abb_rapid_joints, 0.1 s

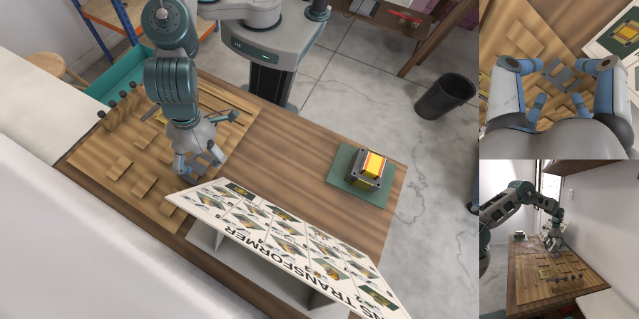R joints 54 -83 47 69 -1 64 30, 582 110 81, 0 0 -100, 100 1 0, 82, tips 0 -51 157, 51 0 157, 0 50 157, -51 0 157. Torso joints 593. Base. Camera 758 335 617, -37 -21 -91, -51 86 1
MoveAbsJ [53.8,-83.5,47.4,68.7,-0.6,64.1,29.5], vmax, fine, tool0;
g_MoveTo 82.1;
Set_thumb [0.0,-50.8,157.3];
Set_index [50.5,0.0,157.2];
Set_middle [0.0,50.3,157.4];
Set_ring [-50.8,0.0,157.3];
Set_torso [592.9];
Set_base [0.0,0.0,0.0];

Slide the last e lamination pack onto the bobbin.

MoveAbsJ [53.1,-80.7,49.3,67.9,-0.1,62.7,27.0], vmax, fine, tool0;
g_MoveTo 82.8;
Set_thumb [0.0,-51.1,157.4];
Set_index [51.1,0.0,157.3];
Set_middle [0.0,50.9,157.4];
Set_ring [-51.3,0.0,157.4];
Set_torso [591.3];
Set_base [-0.1,0.0,0.0];
